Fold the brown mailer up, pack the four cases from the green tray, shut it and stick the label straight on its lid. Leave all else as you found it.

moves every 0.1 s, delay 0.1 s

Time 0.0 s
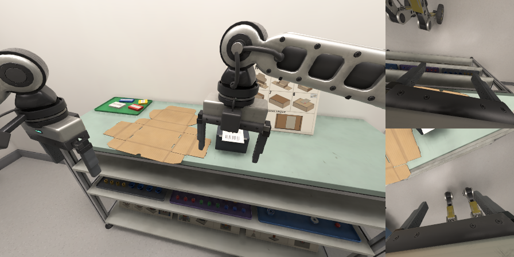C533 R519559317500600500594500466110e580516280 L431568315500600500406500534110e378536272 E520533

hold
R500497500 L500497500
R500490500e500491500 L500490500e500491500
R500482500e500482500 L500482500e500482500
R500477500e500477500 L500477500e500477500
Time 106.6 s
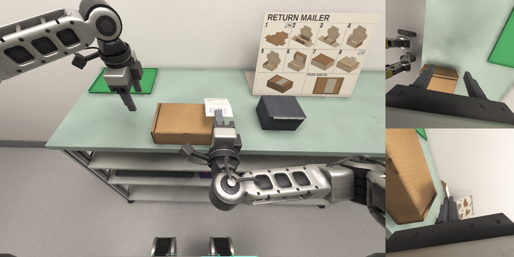C551 R515578330503504600500400504000e585578280 L455579343500600508501492600070e399533294 E500552

R450502503e450509509
R469500502
R489500500500499500500
hold
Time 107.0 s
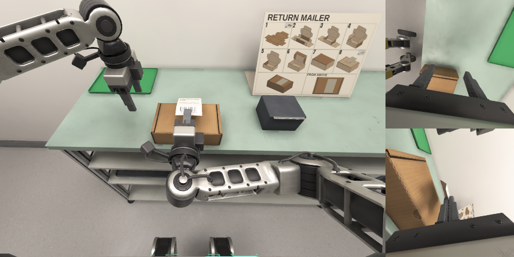C551 R495578331503504600500400504000e565582284 L455579343500600508501492600070e400533294 E500552

hold
R499511501500500500500 L522502502499501500460
R498521502500501500500 L544503504498501500460
R500522500 L554503505497500500461
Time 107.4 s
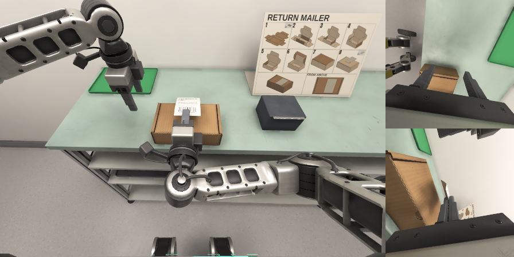C551 R495580331503504600500400504000e565582284 L459579344500600508502492600055e402533296 E500552

R500517497500501500500 L553502505497500500500
R500513495 L552503505497500500500e547497519
R500510495 L551506505498500500500
R500506497 L543519504498501499500
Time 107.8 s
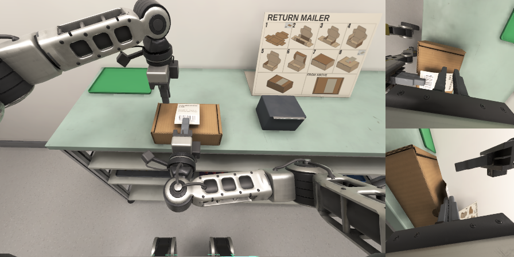C551 R495588330504503600500400503000e564585281 L482581346500600503502497600016e421533305 E500552

L532532501498501499500
L516531501499500500500
L505522500
L500511500
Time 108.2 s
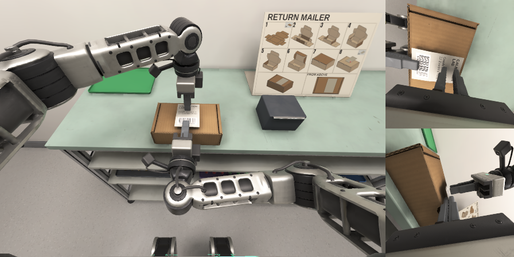C551 R495589329504503600500400503000e564585280 L496591347500600500503500600016e435537308 E500552

R500499500500500500510
R500499500500500500507
hold
R500503500
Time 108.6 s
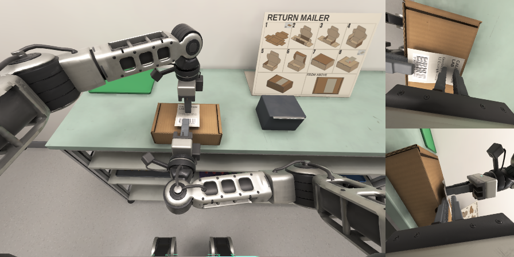C551 R495588330504503600500400503008e564585281 L496593347500600500503500600016e435539308 E500552

R500501498
R500501490e500505492
R499500481e499511484
R499497477e499514479
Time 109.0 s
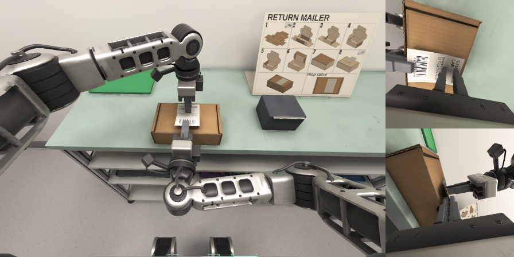C551 R495589328504504600500400504004e564586279 L496593347500600500503500600016e435539308 E500552

R503494478e502514477 L500503499
R520485486e518510477 L500496496
R538477496e536500486 L499490490
R549480505e548489495 L499491482
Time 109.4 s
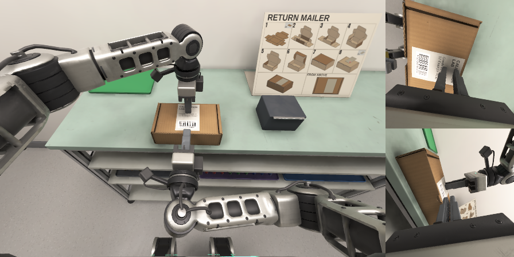C551 R498586319504504600500400504004e567592269 L496592346500600500503500600016e435538308 E500552

R552487511e553481498 L499499476
R553492514e555476496 L499508483
R553493516e554471493 L499512494
R553494516e552467489 L500510499
